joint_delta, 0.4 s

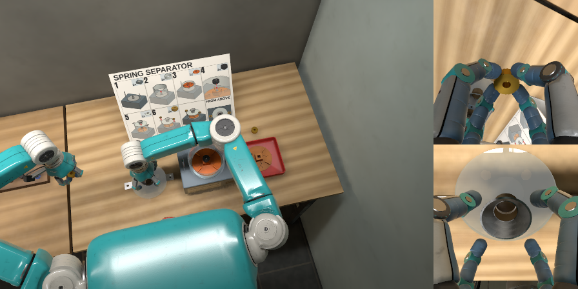R joints 95 15 -78 92 -89 85 51, 365 62 51, 0 0 -100, -71 -70 0, 68, tips 0 -40 123, 41 0 123, 0 41 123, -40 0 123. L joints 125 81 -104 122 -62 80 126, 374 273 200, 0 0 -100, 37 93 0, 20, tips 0 17 122, 15 0 122, 0 -17 122, -18 0 122. Torso joints 352. Base. Camera -77 -110 1246, 39 -8 -92, -21 -98 -1

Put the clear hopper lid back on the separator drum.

R491497490498490491499501t500500500i500500500m500501500r499500500 L500500500500500500500485t500484491i480496488m502524486r520495489 B500500500
